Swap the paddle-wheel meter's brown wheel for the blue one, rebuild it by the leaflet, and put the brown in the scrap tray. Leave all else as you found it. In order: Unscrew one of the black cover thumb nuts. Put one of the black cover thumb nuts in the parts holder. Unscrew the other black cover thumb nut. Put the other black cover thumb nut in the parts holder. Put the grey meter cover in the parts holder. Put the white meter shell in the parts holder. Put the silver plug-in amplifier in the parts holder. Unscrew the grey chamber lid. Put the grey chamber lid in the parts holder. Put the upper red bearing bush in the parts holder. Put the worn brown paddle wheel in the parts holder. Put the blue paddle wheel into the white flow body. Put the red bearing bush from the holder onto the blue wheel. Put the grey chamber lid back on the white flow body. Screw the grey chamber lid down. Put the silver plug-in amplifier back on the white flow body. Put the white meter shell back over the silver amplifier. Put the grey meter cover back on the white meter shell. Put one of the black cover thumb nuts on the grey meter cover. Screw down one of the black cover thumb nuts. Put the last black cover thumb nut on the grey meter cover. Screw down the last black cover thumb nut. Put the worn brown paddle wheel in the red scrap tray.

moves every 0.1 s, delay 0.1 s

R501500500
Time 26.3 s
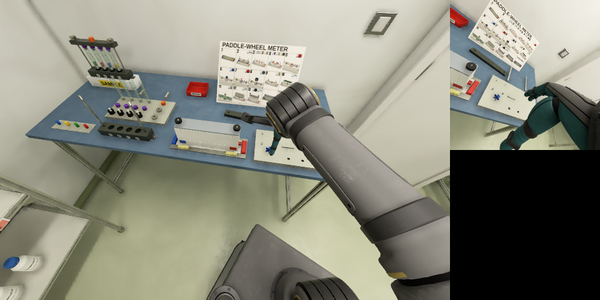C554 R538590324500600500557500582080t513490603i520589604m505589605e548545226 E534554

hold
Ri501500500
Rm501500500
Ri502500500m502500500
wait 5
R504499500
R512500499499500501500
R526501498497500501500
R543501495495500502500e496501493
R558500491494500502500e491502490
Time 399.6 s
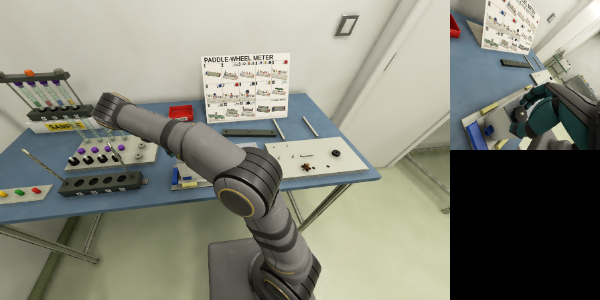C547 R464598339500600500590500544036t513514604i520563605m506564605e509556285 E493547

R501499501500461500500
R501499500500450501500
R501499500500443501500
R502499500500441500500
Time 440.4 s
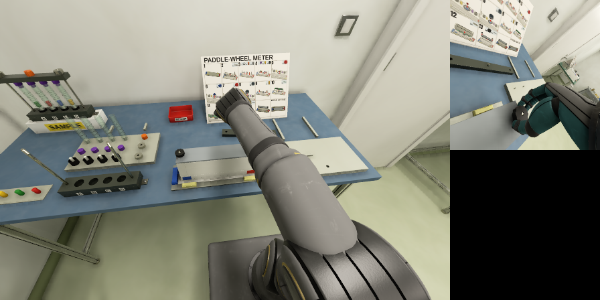C547 R524598346500600500592500539022t511521604i521555605m506556606e528547262 E493547

R499498501500546500500
R500499501499527499500
R499499501499513499500
Rt505517495i497489497
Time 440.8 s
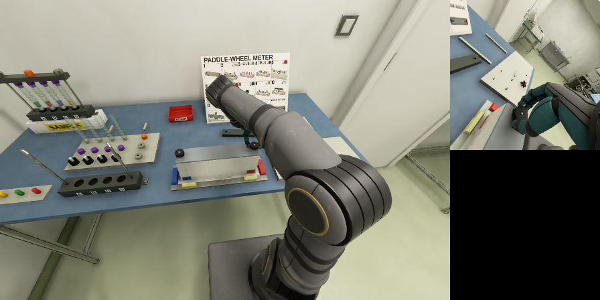C547 R524598346500600501599500490022t512521604i521556605m506556606e533548277 E493547

hold
hold
R500500501500500500500
hold
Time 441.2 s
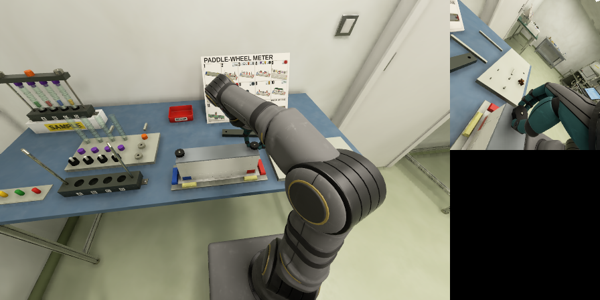C547 R524598346501600500599499488023t513521604i520556606m506556606e533548277 E493547

hold
hold
R500499501500489501500t502515496i499490497m499491496
R499498501500476501500t501506499i500496499m500496499
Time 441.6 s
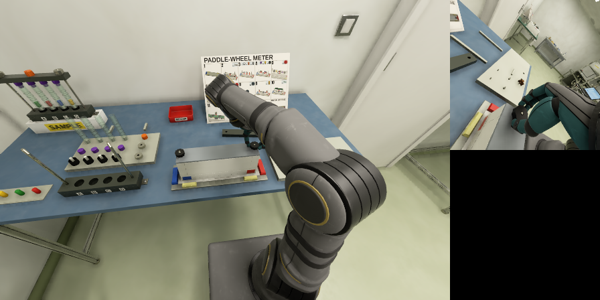C547 R524598346501600500599499490023t513521604i520556606m505556606e533548276 E493547

R499498501499457501500t500499500i500501500m501500500
R499499501499443500500m501501500
R500499501500434500500t500498500i499502500m500502500
R500499501500430500500t500498500i500502500m500502500
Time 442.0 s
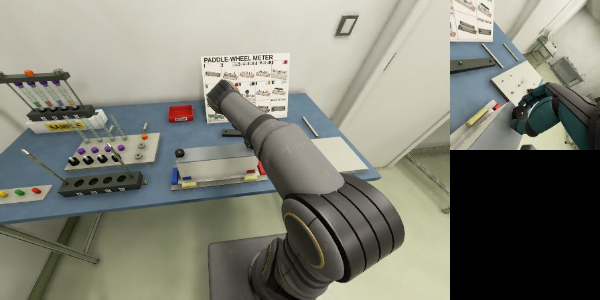C547 R524598346500600500593500537026t513519604i520558606m506558606e526548258 E493547

R500498501500430500500t500495500i500505500m500504500
R501498501501430500500i500505500m500506499
R501499501501430500500t499497500m500505499
R502500501501430501500m500502499
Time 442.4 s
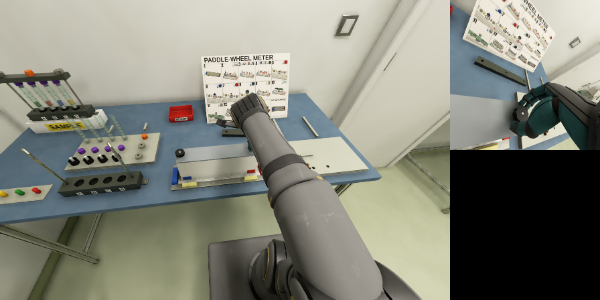C547 R524598346500600499536501593035t513515604i520563606m506563606e531551243 E493547

R501500501500431500500i500500499
R501500501500431500500
R501500501500431500500
R501501501500430500500
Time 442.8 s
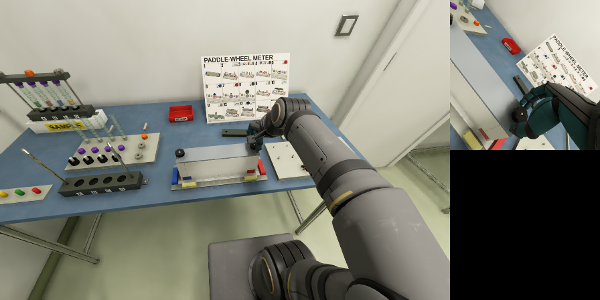C547 R524597346500600500457500590036t513515604i520564605m506564605e544550248 E493547

R501501502500430500500
R500500501500430500500
R500499501500430500500
R500499501499432500500t500503500i500498500m500497500
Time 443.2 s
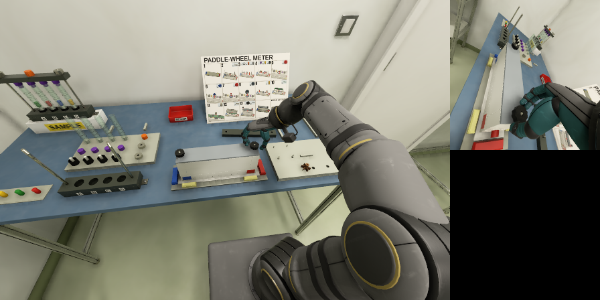C547 R524598346501600500405501530036t513515604i520564605m506564605e540547267 E493547

R500500501499441500500t500505500i500496500m500495500
R500501501499456500500
R501501500499484501500t500504500i500496500m500495500
R501501499499511500500t500504500i500496500m500495500
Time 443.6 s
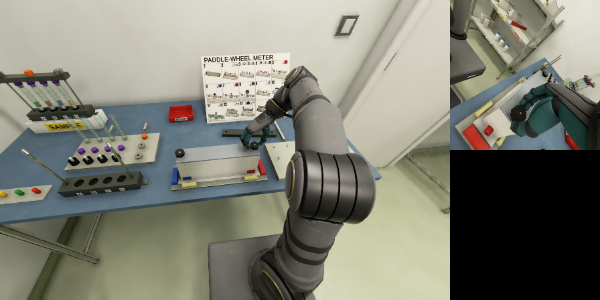C547 R524597346500600501406501466029t513519604i520560605m506560605e531550282 E493547

R501500499499538500500t500499500m500495500
R501500499499555500500t500498500i500496500m500495500
R501500500499566500500t501504499i500499500m500498499
R501500500500570500500t502513497i500498499m499496498
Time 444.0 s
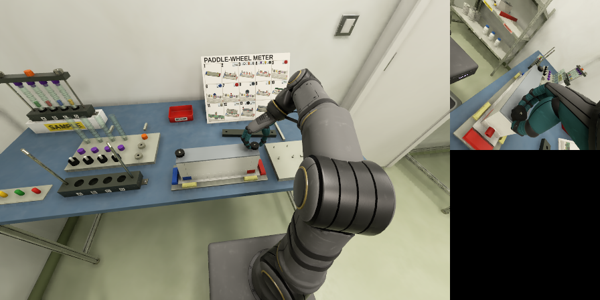C547 R524598346500600500400500508026t512518604i520557605m506556606e540547268 E493547

R501499501500570500500t502519495i499494498m499492496
R500499500501570500500t502518495i499492498m499491496
R500498501501570500500m500490497
R500498501501570500500i499492498m500490497
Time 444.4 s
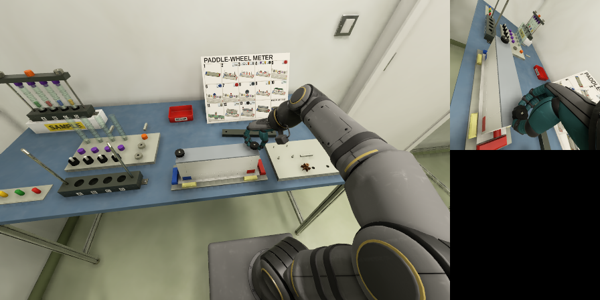C547 R524598346500600499446501584022t512521604i520556605m505556605e545550248 E493547

R500498501501570499500
R500499501501570499500
R500499501501570499500
R500499501501570499500
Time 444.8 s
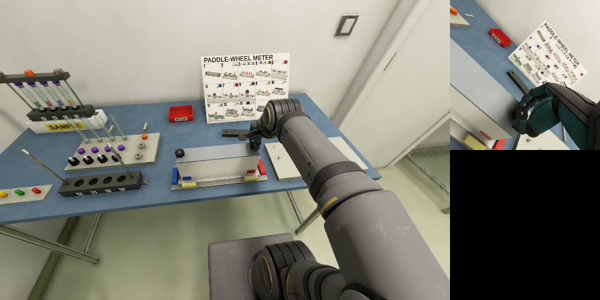C547 R524598346500600499525501597022t512521604i520556605m505556605e533551243 E493547

R500499501501570499500
R500499501501571499500
R500499501501571499500
R500499501500569500500t502512497i499494498m500492497
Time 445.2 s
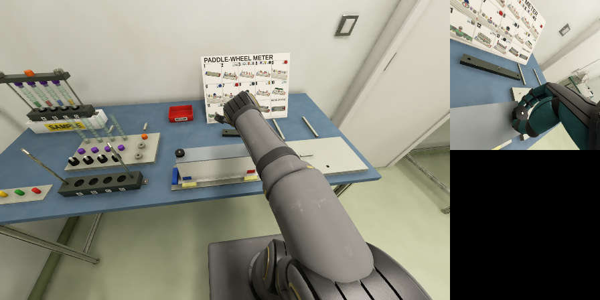C547 R524598346500600500588500548022t512522604i520556605m505557606e527548257 E493547

R500499501500558500500t501504499i500498499m500497499
R500499501500543500500t500499500i500501500m500501500
R500499501500516499500t500499500i500501500m500501500
R500499501500490499500t500498500i500502500m500501500
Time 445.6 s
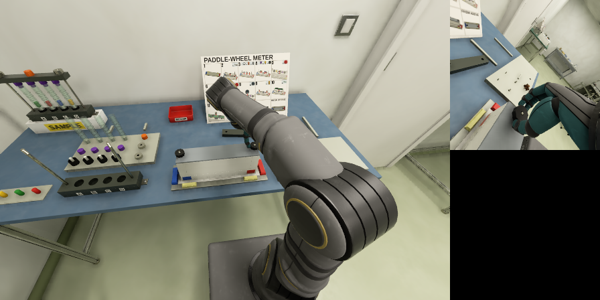C547 R524598346499600500600501496025t511520604i521558605m505558606e532548275 E493547

R500499500500463500500t500498500i500502500m500502500
R500499500500445500500t501495500i500505500m500506499
R501499500500434500500t501496500
R501499500500431500500i499503500
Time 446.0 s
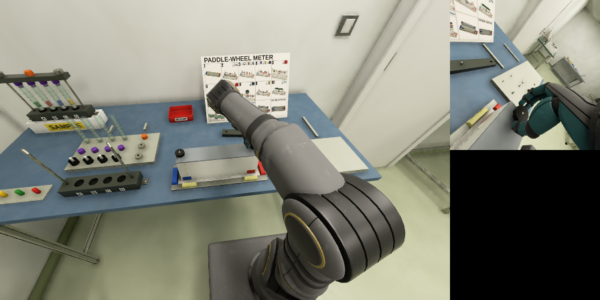C547 R524598346500600500593501537032t511517604i521561605m505562605e527548258 E493547

R501499500500430500500m500501500
R501499501501431500500m500499500
R501499501501431501500
R501499501501431501500
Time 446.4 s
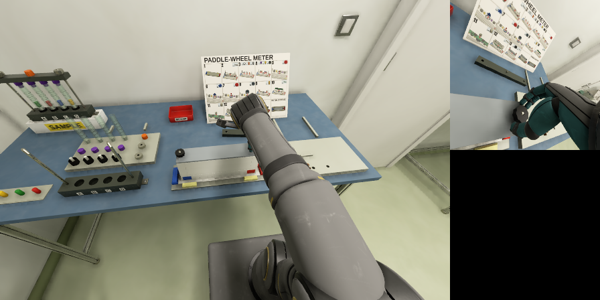C547 R524598346500600499536501593035t512515604i520563605m505564605e531551243 E493547

R501500501500430501500
R502500501500430500500
R501501502500430500500
R501500502500430500500t501500500
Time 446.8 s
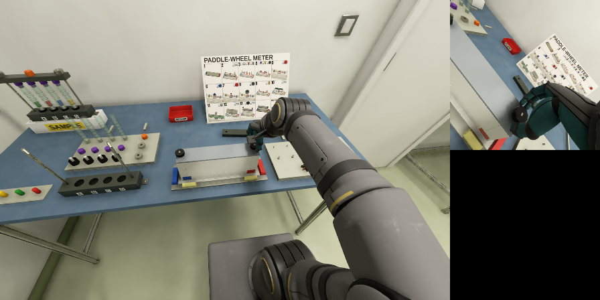C547 R524597346500600499457501590035t512515604i520563605m505564605e544550248 E493547

R500500502500430501500t501500500
R500500501500430501500t501500500
R500500501500430500500t500500501
R500500501500432500500
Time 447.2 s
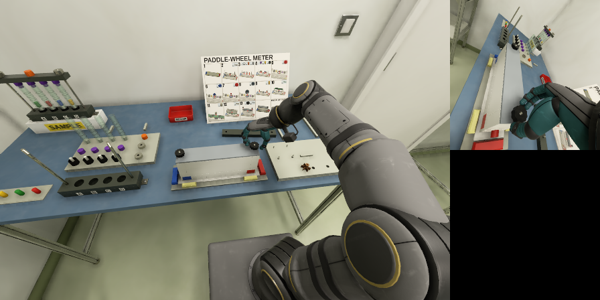C547 R524598346500600500405500530035t513515604i520563605m505564605e540547267 E493547

R499500501500442500500
R500501500499455500500
R500501500498473500500
R501500500498487500500
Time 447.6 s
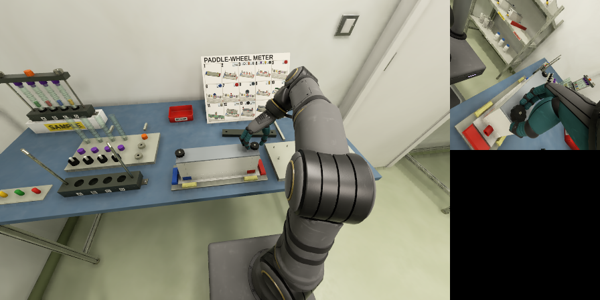C547 R524598346500600501406500466035t513515605i520563605m505564605e531550283 E493547

R500500500
hold
R500500500500500500500
R501500500500502500500t500503499i500498500m500498500
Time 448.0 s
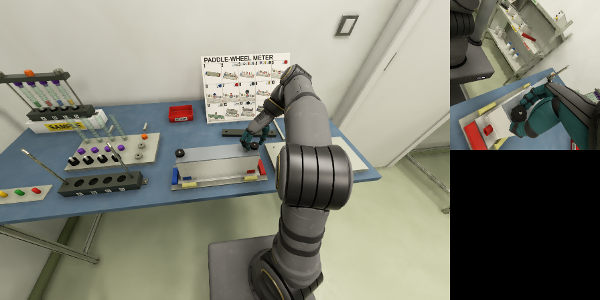C547 R524598346500600500409500459035t513515605i520563605m505564605e530550284 E493547

R501500500500511500500t500506499i500496500m500495500
R501500500500524500500t500505500
R501499500500542500500i500496500m500495500
R501499500500556500500t500498500i500497500m500495500
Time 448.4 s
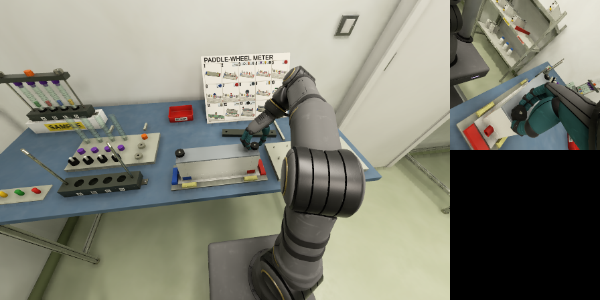C547 R524598346500600500402500482027t512519604i520559605m505559605e533549278 E493547

R500499500500565500500i500497500m500495500
R500500500500568500500i500501500m500498500
R500499500501569500500t501508499i500499500m500497499
R501499500501570500500t501516497i499495499m500494497
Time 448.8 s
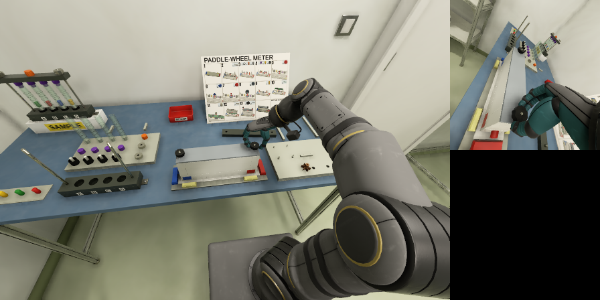C547 R524598346500600499423501564026t512519604i520558605m506557606e546548257 E493547

R500498501501570500500t502521495i499492498m499492496
R500498501501570499500t502518495m499491496
R500498501501569499500t503518495i499492498m499489496
R500498501501569499500
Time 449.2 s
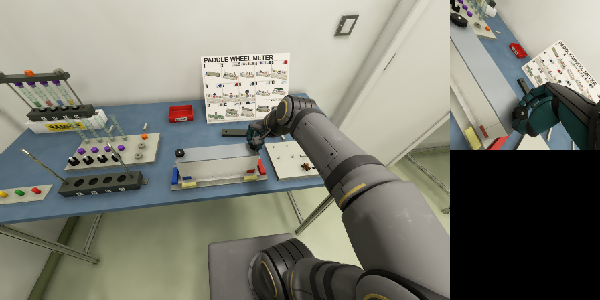C547 R524598346500600499485501599023t512521604i520557605m505557605e540551243 E493547

R500499502501570499500
R500499502500570499500
R500499502500570499500
R500499501500570499500
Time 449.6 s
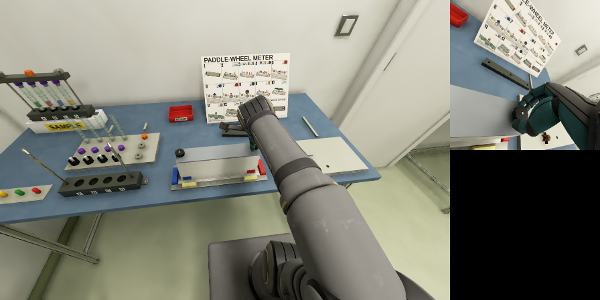C547 R524598346499600499569501572023t512521604i520557605m505557605e528550248 E493547

R500499501500570499500
R500499501500568499500t502513496i499494498m500492497
R500498501500558499500t501504499i500498499m500497499
R500498501500543499500t500499500i500501500m500501500
